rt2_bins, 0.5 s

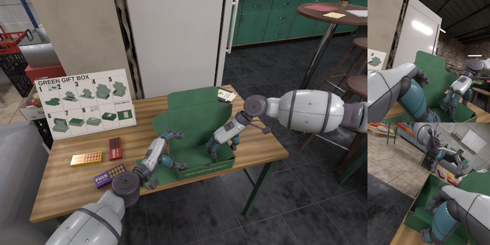R 708 -99 831, 0 0 -100, 7 100 0, 57, tips 22 19 153, 29 96 155, 6 96 154. L 700 90 920, 18 -84 -52, -87 11 -49, 92, tips 22 -2 154, 30 -115 155, 6 -114 155. Base. Camera 243 205 1505, 71 -20 -68, -28 -96 -1

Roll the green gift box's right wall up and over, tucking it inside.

0 128 128 128 128 128 128 138 128 129 128 128 128 128 127 128 129 134 123 124 184 119 79 127 128 116 128 128 137 128 127 138 128 128 128 128
